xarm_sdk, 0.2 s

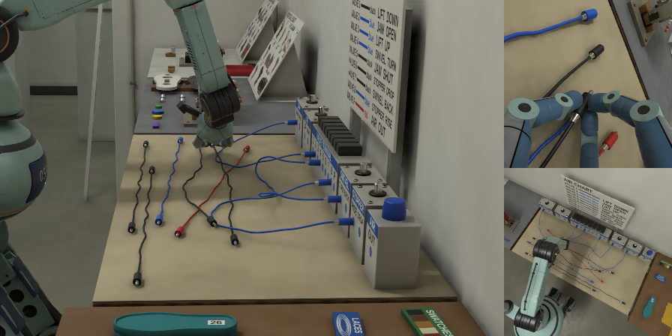R 440 315 819, -6 83 -56, 84 35 43, 9, tips 0 -15 146, 8 4 144, -11 8 145. Base. Camera 401 -1763 1344, 7 96 -28, 100 -6 2
arm.set_servo_cartesian([439.5, 314.6, 819.0, 142.9, -45.2, 140.8])
arm.set_gripper_position(55)
arm.move_thumb(0.0, -14.8, 145.8)
arm.move_index(8.0, 4.4, 144.1)
arm.move_middle(-11.0, 8.3, 145.4)
base.move(0.0, 0.0, 0.0)

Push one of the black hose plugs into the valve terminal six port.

arm.set_servo_cartesian([456.0, 311.2, 844.8, 138.2, -41.5, 144.0])
arm.set_gripper_position(29)
arm.move_thumb(0.0, -12.5, 145.3)
arm.move_index(8.0, 4.3, 144.1)
arm.move_middle(-8.7, 5.2, 143.8)
base.move(-0.1, 0.0, 0.0)
